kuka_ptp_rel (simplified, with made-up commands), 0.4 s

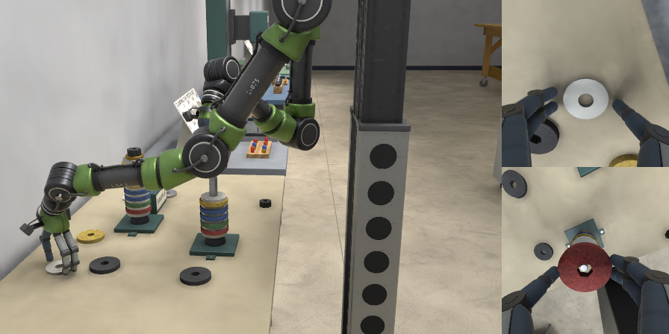R joints -44 -5 138 18 -96 160, 304 43 244, -1 0 -100, -32 -95 0, 69, tips 0 -44 145, 12 42 146, -12 42 146. L joints 2 27 57 30 -54 130, 675 202 21, 0 0 -100, 81 -59 0, 78, tips 0 48 146, 12 -47 146, -12 -47 147. Torso joints 698. Base. Camera 82 1358 631, 9 -95 -29, -100 -9 -1

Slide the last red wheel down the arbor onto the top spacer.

R: PTP_REL {A1 -0.35, A2 -1.90, A3 -1.71, A4 -0.25, A5 3.52, A6 -1.45}
R: GRIP(54.6)
L: GRIP(78.3)
